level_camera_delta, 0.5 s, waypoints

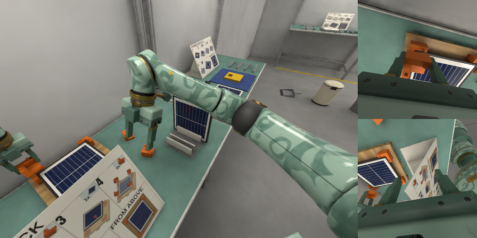R -122 343 293, -19 94 -28, 84 1 -55, 76. L -570 493 297, 0 100 0, 53 0 85, 50. Base. Camera 616, 0 66 75, 100 0 0

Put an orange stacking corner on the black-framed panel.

R500500500 L499529504500500501490 B500500500
